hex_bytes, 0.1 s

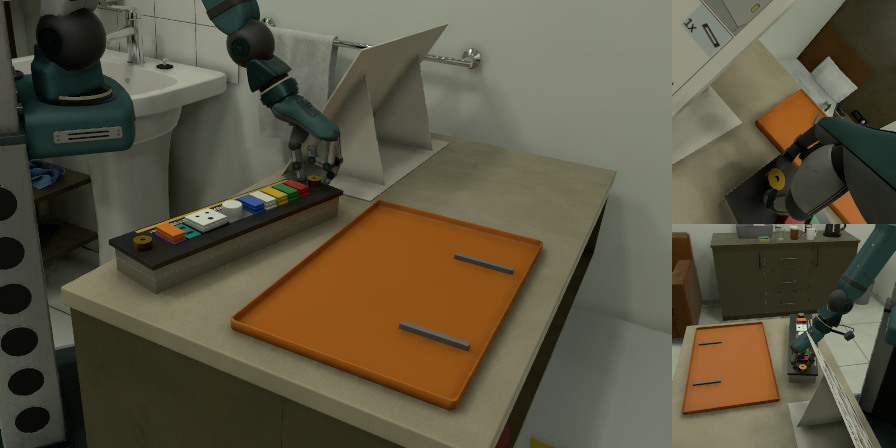R -11 411 1055, 0 100 0, 94 0 -35, 15, tips 13 26 124, 18 68 124, 6 45 69. Base. Camera 475, 3 43 90, 100 -6 0

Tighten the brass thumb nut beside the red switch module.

800800800800800800EE87D082D8018297D0802800800800800800800
